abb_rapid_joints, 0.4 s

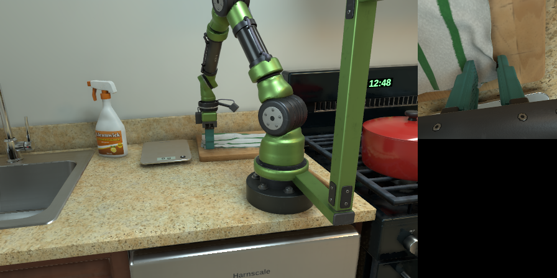R joints 52 27 -21 117 3 45 -89, 126 -347 38, 0 0 -100, 10 99 0, 27. Camera 271 681 394, -13 -94 -31, -99 15 -4
MoveAbsJ [52.3,26.7,-21.0,117.1,3.5,45.0,-88.9], vmax, fine, tool0;
g_MoveTo 27.4;

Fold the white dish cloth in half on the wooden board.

g_MoveTo 17.4;
